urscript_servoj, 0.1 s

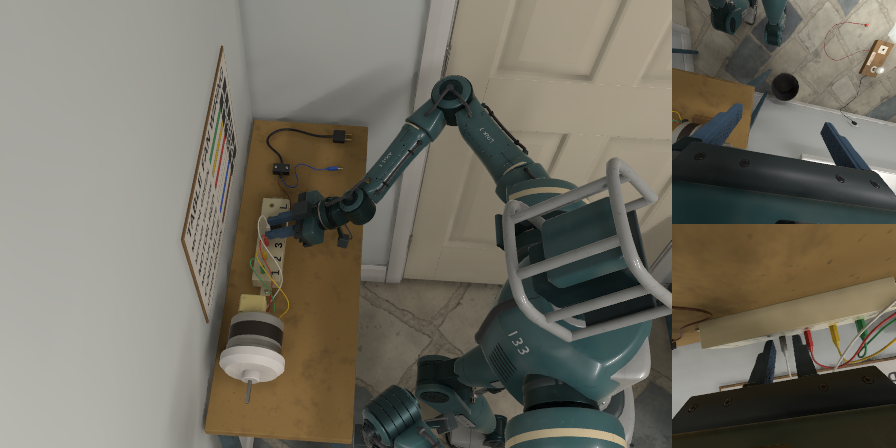R joints 91 64 -112 115 15 -49 90, 572 -288 49, 86 0 -50, 0 100 0, 24. L joints -18 128 46 117 132 -91 49, 336 247 260, 0 0 -100, 0 100 0, 110. Torso joints 326. Base. Camera 406 554 1405, 2 -54 -84, -100 -6 2
servoj([1.5856, 1.1104, -1.9540, 1.9998, 0.2585, -0.8481, 1.5662]) # right
rq_move(198) # right
servoj([-0.3194, 2.2402, 0.8041, 2.0405, 2.3031, -1.5857, 0.8553]) # left
rq_move(0) # left
set_torso([0.326])
set_base([0.000, 0.000, 0.0000])

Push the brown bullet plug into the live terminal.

servoj([1.6198, 1.1255, -1.9597, 2.0249, 0.3379, -0.8575, 1.5172]) # right
rq_move(189) # right
servoj([-0.3183, 2.2388, 0.8041, 2.0419, 2.3029, -1.5860, 0.8559]) # left
